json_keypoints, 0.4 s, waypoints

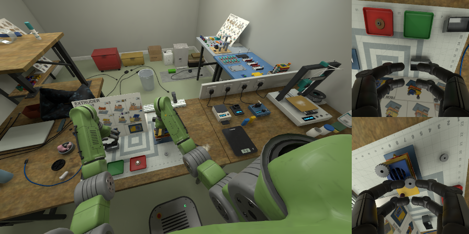R 548 -52 110, 5 13 -99, -93 36 0, 18, tips 19 -17 130, 18 17 131, -18 9 128, -18 -10 128. L 543 250 141, 0 -4 -100, 2 100 -4, 22, tips 18 19 131, 18 -19 131, -18 -19 131, -18 19 131. Base. Camera 107 -23 789, 60 -18 -78, -29 -96 0
{"right": {"points": [542.0, -68.0, 229.2, 565.9, -59.0, 110.4, 530.2, -45.3, 110.5], "thumb": [18.9, -17.2, 130.1], "index": [18.4, 16.9, 131.4], "middle": [-18.4, 9.0, 127.5], "ring": [-18.4, -9.6, 127.7]}, "left": {"points": [542.6, 254.4, 261.4, 543.0, 271.2, 140.7, 542.2, 229.1, 142.2], "thumb": [18.5, 19.3, 131.0], "index": [18.4, -18.9, 130.5], "middle": [-18.4, -18.8, 130.6], "ring": [-18.4, 18.7, 130.6]}, "base": [0.0, 0.0, 0.000]}

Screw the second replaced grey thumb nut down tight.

{"right": {"points": [542.8, -66.9, 227.5, 562.0, -75.3, 108.7, 556.8, -51.8, 108.6], "thumb": [18.9, -13.2, 128.9], "index": [18.4, 7.0, 126.4], "middle": [-18.4, 8.8, 127.3], "ring": [-18.4, -10.0, 128.1]}, "left": {"points": [543.0, 255.4, 260.8, 543.5, 272.6, 140.1, 542.6, 229.9, 141.6], "index": [18.4, -18.8, 130.5], "middle": [-18.4, -18.9, 130.5]}, "base": [0.2, -0.4, 0.000]}
